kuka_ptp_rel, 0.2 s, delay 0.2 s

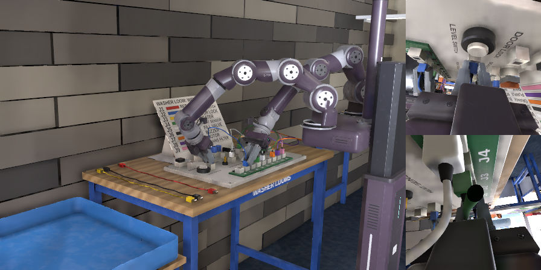R joints -57 24 73 43 81 21 73, 291 308 43, 1 66 -75, -100 1 -1, 17. L joints 45 54 26 58 -152 -74 -150, 414 400 45, 0 -63 -78, 100 0 0, 17. Torso joints 757. Base. Camera -636 1673 479, 63 -75 -20, -76 -65 1

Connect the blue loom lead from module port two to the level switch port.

R: PTP_REL {A1 -0.02, A2 0.12, A3 -0.16, A4 0.03, A5 -0.09, A6 -0.02, A7 0.11}
R: GRIP(0.0)
L: PTP_REL {A1 0.03, A2 0.33, A3 -0.05, A4 -0.21, A5 0.00, A6 0.03, A7 -0.05}
L: GRIP(0.0)
